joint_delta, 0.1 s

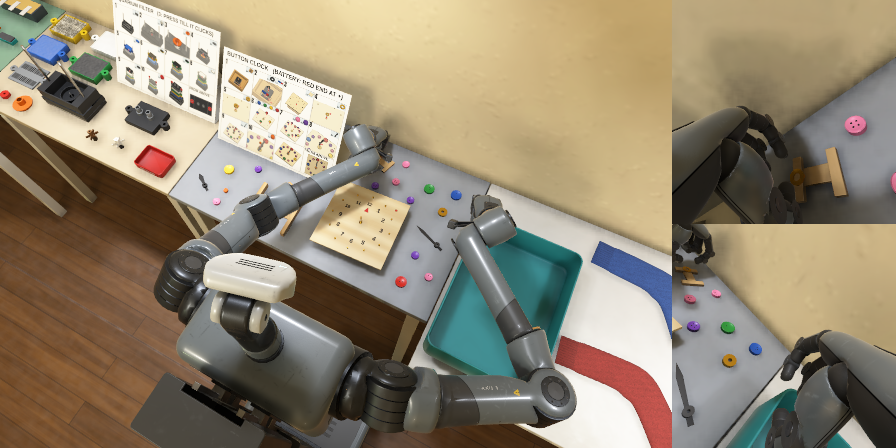R joints 41 71 -47 114 53 -57 42, 612 -235 145, 0 0 -100, 97 23 0, 18, tips 17 23 108, 26 70 109, 6 44 75, -13 40 67. L joints 53 16 -41 51 21 -57 44, 765 122 28, 0 0 -100, -100 -7 0, 15, tips 17 -25 107, 26 -68 109, 6 -44 75, -13 -40 67. Torso joints 609. Base. Camera -41 -221 1283, 38 24 -89, 48 -88 -4

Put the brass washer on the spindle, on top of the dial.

R500500500500500500500501t500500499i500500500m500500500r500500500 L501486493465495529503501t500500500i500500500m500500500r500500500 B500500500
